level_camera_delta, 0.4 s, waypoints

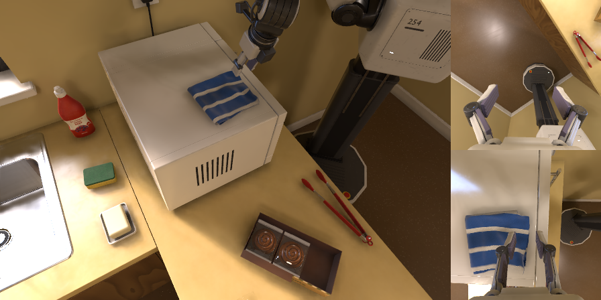R 70 502 601, -21 93 29, 84 2 54, 38. L 767 444 275, 0 100 0, -96 0 27, 96. Camera 844, 3 84 55, 100 -4 0

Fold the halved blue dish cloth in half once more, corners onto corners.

R490510532519508495500 L500500500
